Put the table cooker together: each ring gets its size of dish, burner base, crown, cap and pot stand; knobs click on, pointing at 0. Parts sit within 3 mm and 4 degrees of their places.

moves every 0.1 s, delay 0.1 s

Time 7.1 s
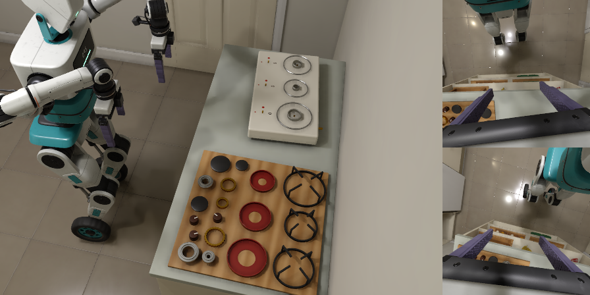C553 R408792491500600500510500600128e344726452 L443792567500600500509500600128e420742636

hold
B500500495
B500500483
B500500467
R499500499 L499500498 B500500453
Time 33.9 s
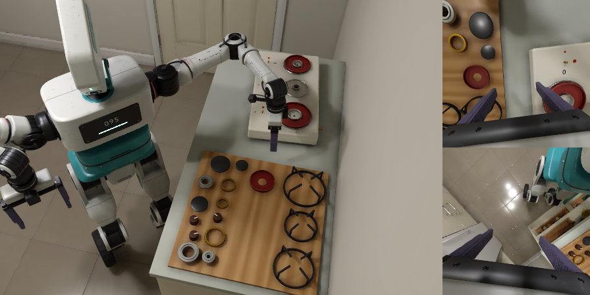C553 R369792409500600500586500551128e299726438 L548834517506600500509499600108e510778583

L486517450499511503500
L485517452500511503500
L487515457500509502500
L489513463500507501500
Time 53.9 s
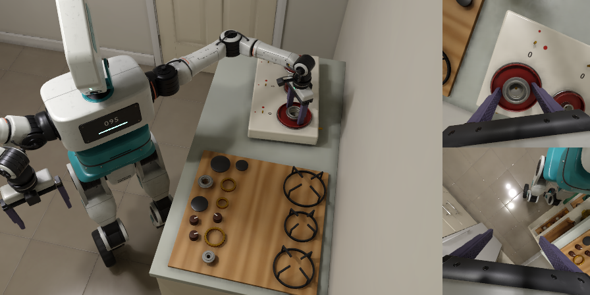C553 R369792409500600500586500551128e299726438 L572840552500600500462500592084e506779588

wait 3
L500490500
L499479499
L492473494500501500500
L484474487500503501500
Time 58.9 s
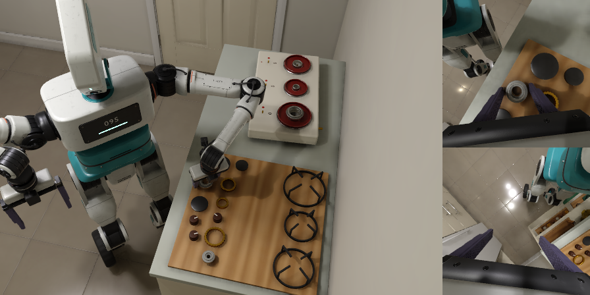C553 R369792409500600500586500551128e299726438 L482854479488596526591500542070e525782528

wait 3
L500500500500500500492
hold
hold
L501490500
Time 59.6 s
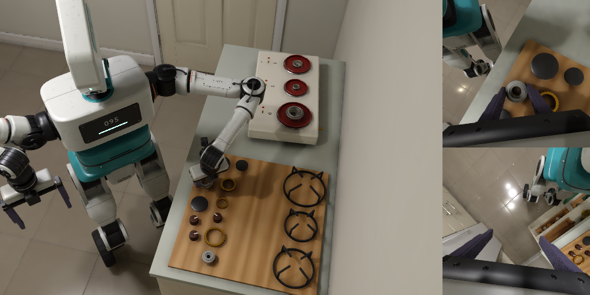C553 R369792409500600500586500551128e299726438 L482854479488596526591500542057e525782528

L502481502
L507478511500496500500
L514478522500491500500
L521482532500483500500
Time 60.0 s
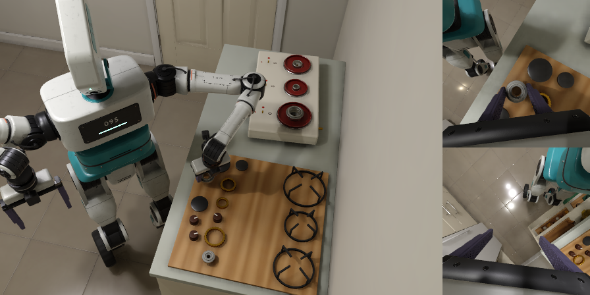C553 R368792408500600500586500551128e299726438 L484846482487596525589500546057e525780532

L526487538501475500500
L527490540501471500500
L527490540501470500500
L526490539501469500500
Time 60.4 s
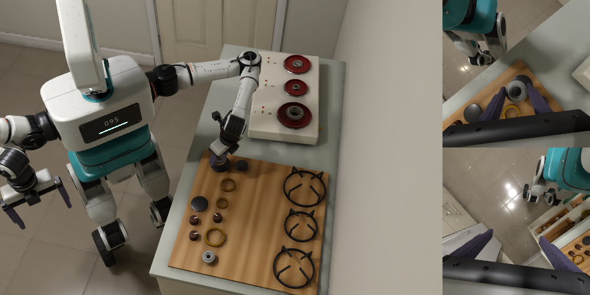C553 R369792409500600500586500551128e299726438 L496841499478596518565501576057e522778558

L526490538501468500500
L525491538501468500500
Re499500500 L524491536500468500500e468504543
L523491535500469500500e468506537
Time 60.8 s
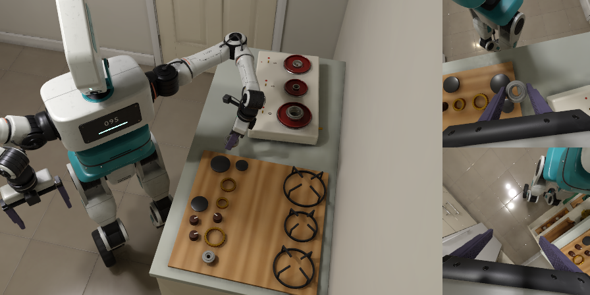C553 R369792409500600500586500551128e299726438 L507836516471596505520501598057e510777583

L523492534501469500500e470505530
L523493534501468500500
L523495533501468500500
Re501500500 L522496533501468500500e472493520
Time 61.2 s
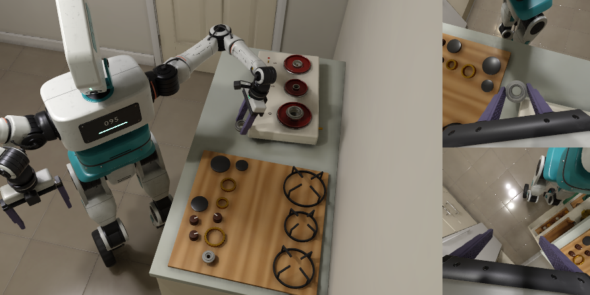C553 R369792409500600500586500551128e299726438 L517833531472595491471501596057e496779597

L522495532501468499500e473490516
L522495532501469499500e474494515
L522496532500469500500e476499513
L522497532500468500500e479500510
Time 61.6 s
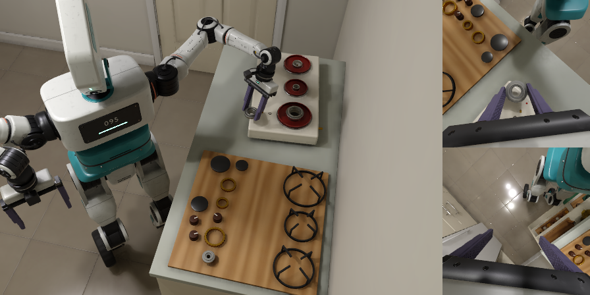C553 R369792409500600500586500551128e299726438 L527831545479596479429500571057e484777605

L521498531501468500500e482499508
L521499532501468500500e483499507
L522500532500468499500e484499506
L522500532500468499500e486498505
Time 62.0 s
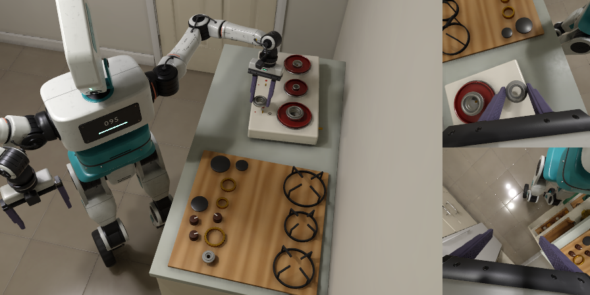C553 R369792409500600500586500551128e299726438 L537830560491595472404500528057e476777609

L522499532501468500500e488499504
L522500532501468500500
L522500533500468499500
L522499533500468499500
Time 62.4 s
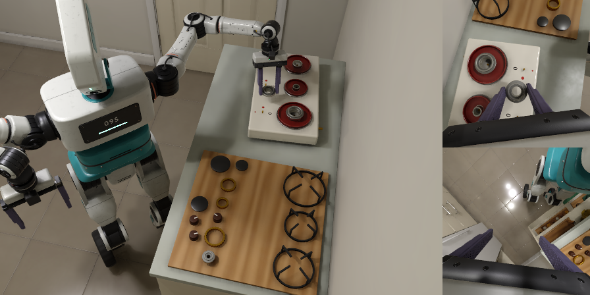C553 R369792409500600500586500551128e299726438 L547830574506596471402500479057e471776611

L522499534501468500500
L523500534501468500500
L524500534500468499500e504497499
L525500535500468499500e507498498
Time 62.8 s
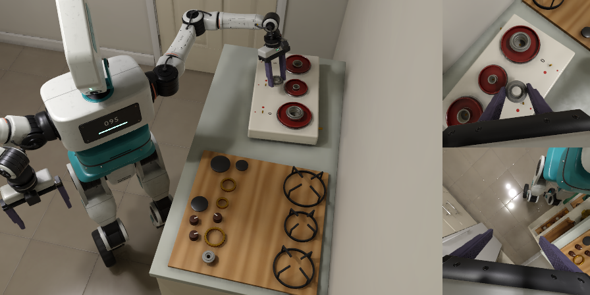C553 R369792409500600500586500551128e299726438 L557830589518596478424499434057e470773611

L525499537501468499500e510497497
L526500539501468500500
L527500539501468500500
L528500541501468499500
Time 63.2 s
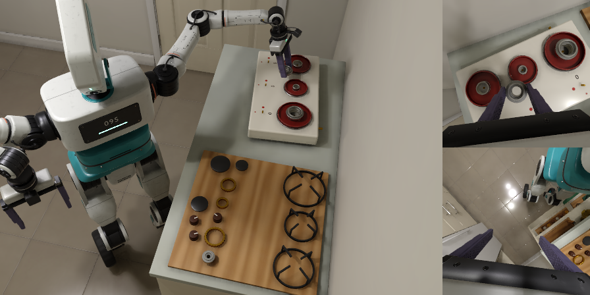C553 R369792409500600500586500551128e299726438 L568830606527596489465499406057e474772609

L529500542501469499500
L526501539501474499500
L523503533501481499500
L515508522501489500500
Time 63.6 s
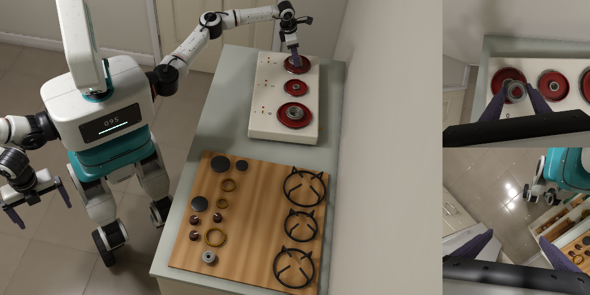C553 R369792409500600500586500551128e299726438 L579830621529596500503499400057e486770604

L508512512
L504508505
L501503501
hold
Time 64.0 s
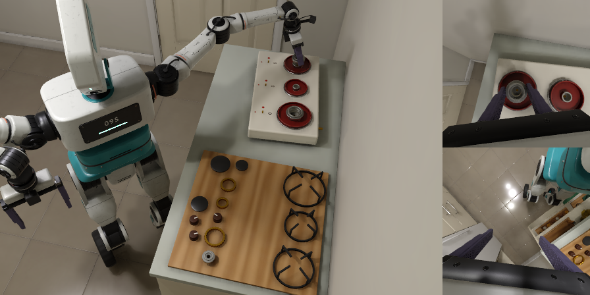C553 R369792409500600500586500551128e299726438 L583834628529596503513499401057e494772599

hold
L500503500
L500507499
L500508499
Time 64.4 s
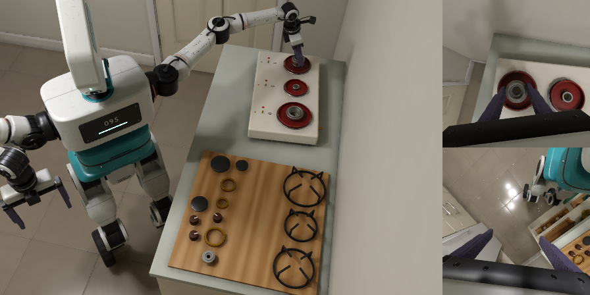C553 R369792409500600500586500551128e299726438 L583835628529596503513500401057e494772599

L500506500
L499504500
L500505500
L500505500
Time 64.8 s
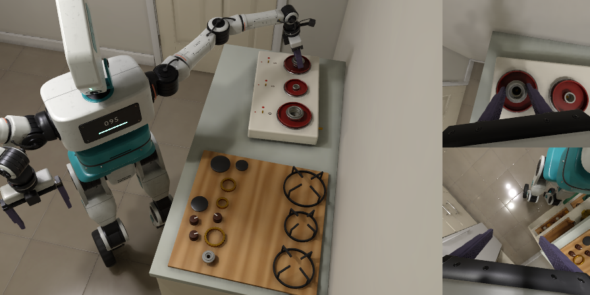C553 R369792409500600500586500551128e299726438 L583838628529596503513500401057e493773599

L500505499
L500503500
L500502500
hold
